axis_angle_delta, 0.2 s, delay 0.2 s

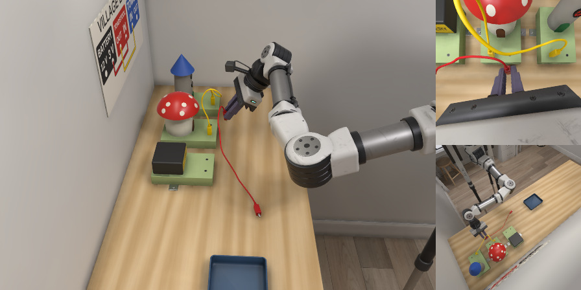R 788 -250 81, 55 2 -83, 29 -94 16, 12. Base. Camera 654 736 763, 13 -77 -63, -99 -16 0

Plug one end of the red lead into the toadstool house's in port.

position: 2.8 -0.2 -0.5; rotation: 0.64 -0.52 -0.57 15.8; gripper: 0.0
base: 0.0 0.0 0.0
